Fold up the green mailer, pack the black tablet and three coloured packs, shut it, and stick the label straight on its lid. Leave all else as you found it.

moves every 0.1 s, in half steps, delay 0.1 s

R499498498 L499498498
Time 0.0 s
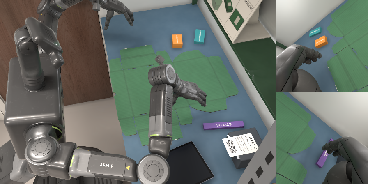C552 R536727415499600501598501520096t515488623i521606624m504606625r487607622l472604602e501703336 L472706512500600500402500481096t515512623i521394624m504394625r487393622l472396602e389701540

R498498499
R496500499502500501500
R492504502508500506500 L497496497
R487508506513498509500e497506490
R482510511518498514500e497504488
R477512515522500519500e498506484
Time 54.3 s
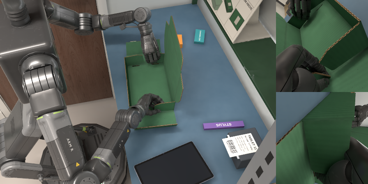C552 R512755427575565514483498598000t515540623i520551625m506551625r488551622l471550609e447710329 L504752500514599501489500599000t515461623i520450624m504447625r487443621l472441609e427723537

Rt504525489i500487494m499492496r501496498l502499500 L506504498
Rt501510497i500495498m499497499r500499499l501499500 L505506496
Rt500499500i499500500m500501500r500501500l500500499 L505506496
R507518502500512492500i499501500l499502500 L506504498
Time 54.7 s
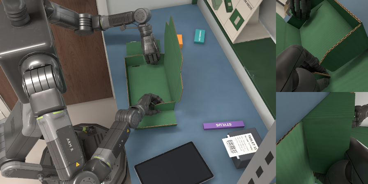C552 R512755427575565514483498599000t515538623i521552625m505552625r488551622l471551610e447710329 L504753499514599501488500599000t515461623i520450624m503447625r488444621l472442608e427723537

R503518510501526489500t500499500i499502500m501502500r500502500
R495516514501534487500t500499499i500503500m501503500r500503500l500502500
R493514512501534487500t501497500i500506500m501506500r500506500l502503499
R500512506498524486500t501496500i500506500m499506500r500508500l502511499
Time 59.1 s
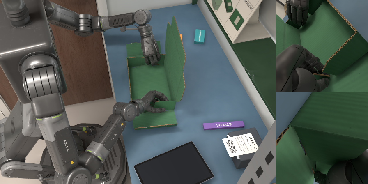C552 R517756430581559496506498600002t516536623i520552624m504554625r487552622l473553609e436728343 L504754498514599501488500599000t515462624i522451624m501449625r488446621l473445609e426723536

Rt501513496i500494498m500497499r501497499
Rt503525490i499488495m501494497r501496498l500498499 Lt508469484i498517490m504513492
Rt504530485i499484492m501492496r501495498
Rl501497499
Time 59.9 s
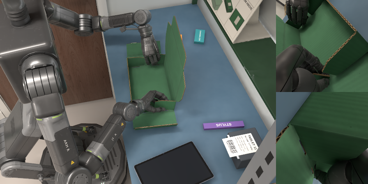C552 R518755430581558497506498600000t517538623i522550624m504551624r488551622l473552609e436728343 L504754498514599501488500599000t515462624i521451624m501449624r488446621l473445609e426723536

Lt507475489i499514493m504512493r500502500
Lt503490497i499505498m502504498r500501500
Lt500501500i501500500m500499500r500499500l500499500
Li501499500
Lt500501500i501498500m499498500r500498500l500498500
Lt501501500i500497500m499498500r500497500l500497500
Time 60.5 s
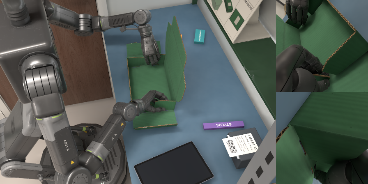C552 R518755430581558497506498600000t516538623i522550624m504551624r488551622l473552609e436728343 L504754498514599501488500599001t514465624i521450624m501447625r487445621l473444609e426723536

Lt501504500i500494501m499494500r500495500l500494500
Lt501509500i500489501m501489500r500495500l499490500
Lt500510500i500490501m501490500r500495500
Lt500508500i500491501m502493501r500495501
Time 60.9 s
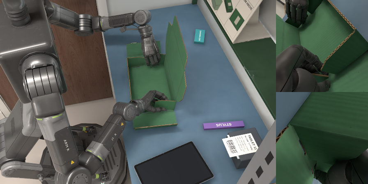C552 R518755430581558497506498600000t516538623i522550624m504551624r488551622l473552609e436728343 L504755499514599501487500599011t515468624i521443624m501441624r487440621l473437609e426724536

Lt500502500i500493501m502498501r500496501
Lt500497501i500494501
L502496499t500497500
L501462502496502501500t500497500i501496501
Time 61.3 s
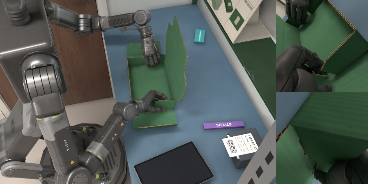C552 R518755430581558497506498600000t516538623i522550624m504551624r488551622l473552609e436728343 L504754499514599501487500599024t515474624i521435625m503435625r487435622l472433609e426723536

L501418504490502503500t500499500i501499500
Rm501493497l502497499 L499390511483502505500i500502500
L497390519477504506500t500503500i499500500m500497500r500497500l500497500
L490422553473504507500t500508500i500494500m500492500r500491500l500491500
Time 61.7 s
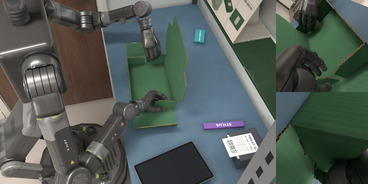C552 R518755430581558497506498600000t516538623i522550624m504551624r488551622l473552609e436728343 L504741499512599495488507599023t515472624i521432626m504435625r487435622l472433609e429720539

L480458586474504509500t500511500i500490500m500489500r501489500l500489500
L471490607474504509500r500491500l500491500
L470504608473506507500l500496500e473478547
L477538583479504506500e476486534
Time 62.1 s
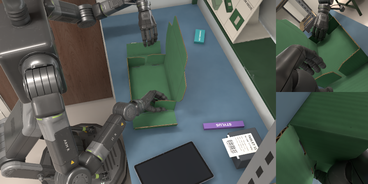C552 R518755430581558497506498600000t516538623i522550624m505551624r488551622l473552610e436728343 L500730513507597477491524597042t515482625i521424626m504424625r488424622l473421609e428716545

L487570551485502504500t500495500i500504500m500503500r500503500l500503500e484500511
L494580514491502505500t500494500i500506500m500505500r500506500l500505500e492514492
L499566490i500506500m500505500l500505500
L502556479t500496499i500503499m500501499r500504500l500504500
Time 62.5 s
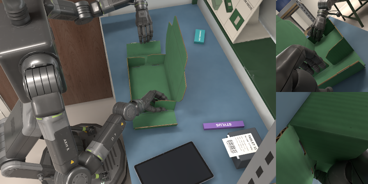C552 R518755430581558496506498600000t516538623i522550624m505551624r488551622l473552609e436728343 L496741525503593464492536593038t515479625i521427626m504426625r487425622l473423609e424715549

L502550479t500499500i500501500m500502500l500502500
L500534485t500497500i500502500
Lt501492498i500505499m500503499
Lt500501500i500500499m500501500
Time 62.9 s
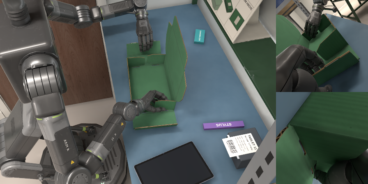C552 R518755430581558496506498600000t516538623i522550624m505551624r488551622l473552609e436728343 L496751521503593464492536593031t515476624i521430626m504429625r487429622l473427609e424718546

Lt500500501i500502500m500502500r500503500l500502500
Lt499500501i500502501m500504501r500506500l500505500
L502500499t500496500m500505500r500506500l500505500
Lt500495500i500505500m500505500r500506500l500505500
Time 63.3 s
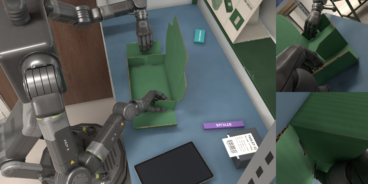C552 R518755430581558496506498600000t516538623i522550624m505551624r488551622l473552609e436728343 L496751521503593464492536593026t515474625i521433625m504432625r487432622l473429609e423718546

Lt500496500i500506500m500505500r500506500l500505500
Lt500496500i500505500m500505500r500506500l500505500
Lt500496500i500505500m500505500r500506500l500505500
Lt500496500i500506500m500505500r500506500l500505500
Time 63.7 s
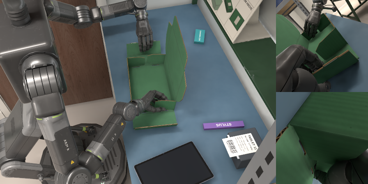C552 R518755430581558496506498600000t516538623i522550624m505551624r488551622l473552609e436728343 L496751521503593464492536593014t515469624i521439626m504439625r487440622l473436609e423718546

Lt500496500i500506500m500505500r500506499l500505500
Lt500495500i500506500m500505500r500506499l500505500
Ri497483491l503497498 Lt500495500i500505500m500505500l500505500
Lt500495500m500505500r501501500l500505500
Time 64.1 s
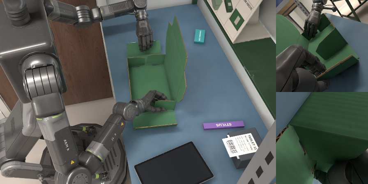C552 R518755430581558496506498600000t516538623i522550624m505551624r488551622l473552609e436728343 L496751521503593464492536593003t515464624i521446626m504445625r487447622l473442609e424718546

Lt500495498i500504498m500501499r501501500l500507500
Rl501499499 Lt501489495i499506497m501501498r501502499
L502498499502500499500t502484493i499509496m501503497
L504480491511500501500
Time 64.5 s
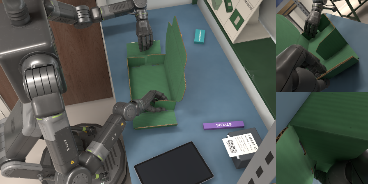C552 R518755430581558496506498600000t516538623i522550624m505551624r488551622l475552609e436728343 L496751521503593464492536593000t515462624i521447626m504447625r488448622l472449609e424718546

Rt504529485l500500499 L504460478523500502500
L504444464534500503500t501486495
L505438451538498504500m500503499
Rr500496498l498502501 L508444438540498503500l501502499
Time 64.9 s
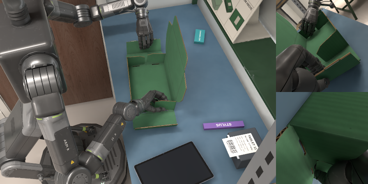C552 R518755430581558496506498600000t516538623i522550624m505551624r488551621l474552608e436728343 L496745518502598478492522597000t515462624i521449625m504448624r488448622l472449610e424717547

L509454427540500503500t502484495i499506498m500501500
L509466421540500503500t502483494i500504498
L510476416540500503500m500499501l502505498
L510490416540500503500
